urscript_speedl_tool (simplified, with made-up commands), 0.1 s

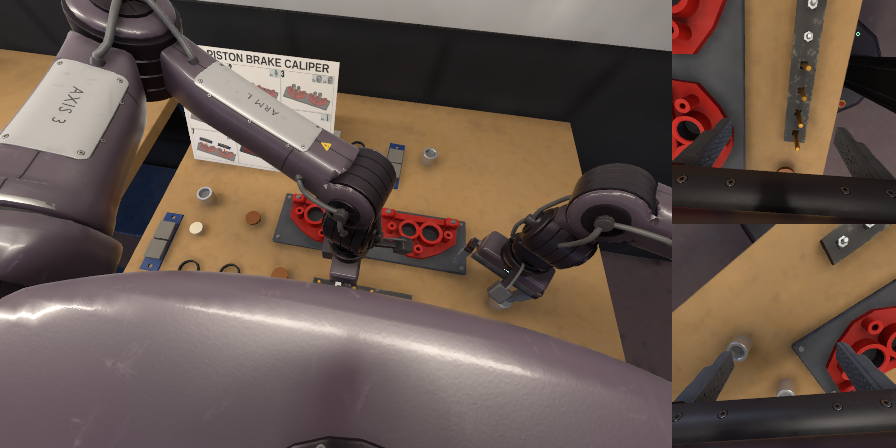R 303 562 147, 0 100 0, -76 0 65, 110. L 22 562 169, 0 100 0, -18 0 -98, 110. Base. Camera 691, 0 90 43, 100 0 0

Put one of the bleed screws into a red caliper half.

right: speedl(in_tool([-0.011, 0.001, 0.004, 0.00, 0.00, 0.00]), a=5)
right: rq_move(0)
left: speedl(in_tool([0.005, -0.010, 0.003, 0.00, 0.00, 0.00]), a=5)
left: rq_move(0)
set_base([0.000, 0.000, 0.00])
